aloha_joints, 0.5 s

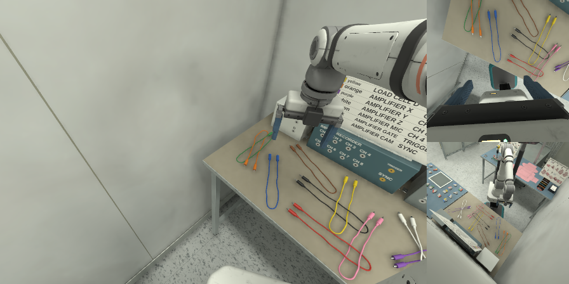R joints -9 -5 112 0 73 9, 425 57 329, 0 0 -100, 0 -100 0, 110. Torso joints 510. Base. Head 15 44. Camera 2 171 685, 69 19 -70, 26 -97 0
[-0.155, -0.083, 1.946, 0.000, 1.278, 0.155, 1.00, 0.510, 0.000, 0.000, 0.000, 0.264, 0.773]

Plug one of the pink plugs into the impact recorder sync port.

[-0.155, -0.084, 1.941, 0.000, 1.285, 0.155, 1.00, 0.457, 0.000, 0.000, 0.000, 0.264, 0.774]
